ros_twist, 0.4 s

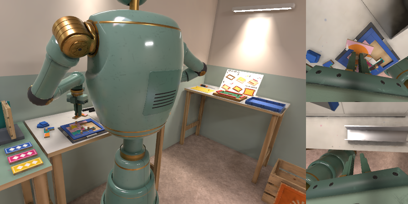R 215 -296 71, 25 7 -97, 26 -97 0, 20. L 420 83 78, 0 0 -100, -85 -53 0, 11. Base. Camera -574 494 516, 65 -69 -32, -71 -70 8

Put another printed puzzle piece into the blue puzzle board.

right_twist: {linear: {x: 0.000, y: 0.000, z: 0.000}, angular: {x: 0.00, y: 0.00, z: 0.00}}
right_gripper: {position: 0.020}
left_twist: {linear: {x: -0.042, y: -0.021, z: -0.002}, angular: {x: 0.00, y: 0.01, z: 0.71}}
left_gripper: {position: 0.000}
cmd_vel: {linear: {x: 0.000, y: 0.000}, angular: {z: 0.000}}
